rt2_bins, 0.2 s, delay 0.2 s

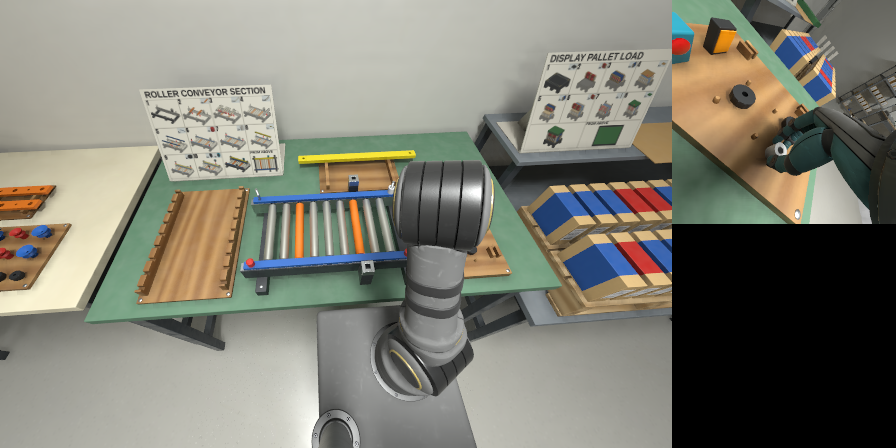R 330 -208 840, 0 0 -100, 0 -100 0, 15, tips 13 25 105, 20 52 106, 6 53 106. Base. Camera 11 153 1466, 57 -4 -82, -7 -100 0

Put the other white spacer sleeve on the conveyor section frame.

0 131 136 153 128 128 131 253 128 132 126 128 125 127 127 125 126 128 128 128
